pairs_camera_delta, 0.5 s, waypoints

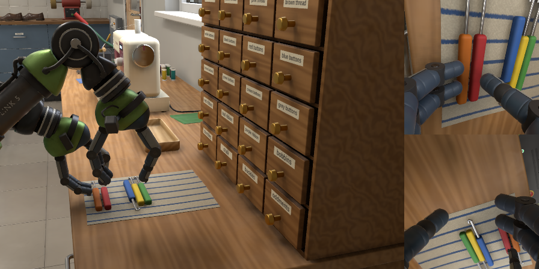R -137 70 783, -1 95 31, -100 0 -4, 47, tips 0 -33 145, 12 32 147, -12 32 147. L -228 101 924, 37 84 40, 88 -46 14, 17, tips 0 17 145, 12 -16 147, -12 -16 147. Base. Camera 426, 1 -95 -31

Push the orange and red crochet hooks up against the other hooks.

R: position x=+0 y=+0 z=+0 grip=+1 thumb thumb_x=+0 thumb_y=+0 thumb_z=+0 index index_x=+0 index_y=+0 index_z=+0 middle middle_x=+0 middle_y=+0 middle_z=+0 | L: position x=+17 y=-19 z=+3 rotation rx=-7.0 ry=-6.9 rz=+21.6 grip=+29 thumb thumb_x=+0 thumb_y=+14 thumb_z=+0 index index_x=+0 index_y=-15 index_z=+0 middle middle_x=+0 middle_y=-14 middle_z=+0
